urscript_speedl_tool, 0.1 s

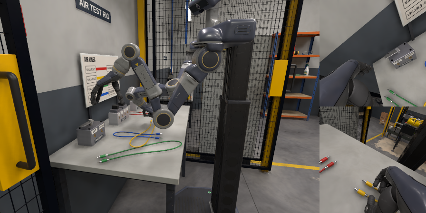R -67 381 1146, -1 93 37, 100 0 3, 11, tips 18 28 106, 18 66 107, 6 44 74, -10 40 66, -21 39 60. L -225 168 726, 0 100 0, 100 0 -9, 96, tips 15 12 123, 21 -106 124, 4 -106 125, -13 -107 122, -28 -104 102. Base. Camera 430, 0 26 97, 100 0 0

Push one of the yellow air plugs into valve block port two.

speedl(in_tool([-0.001, -0.007, 0.022, -0.06, 0.02, 0.07]), a=5) # right
rq_move(225) # right
set_thumb([0.000, 0.000, 0.000]) # right
set_index([0.000, 0.000, 0.000]) # right
set_middle([0.000, 0.000, 0.000]) # right
set_ring([0.000, 0.000, 0.000]) # right
set_little([0.000, 0.000, 0.000]) # right
speedl(in_tool([0.000, 0.000, 0.000, 0.00, 0.00, 0.00]), a=5) # left
rq_move(0) # left
set_thumb([0.000, 0.000, 0.000]) # left
set_index([0.000, 0.000, 0.000]) # left
set_middle([0.000, 0.000, 0.000]) # left
set_ring([0.000, 0.000, 0.000]) # left
set_little([0.000, 0.000, 0.000]) # left
set_base([0.000, 0.000, 0.00])
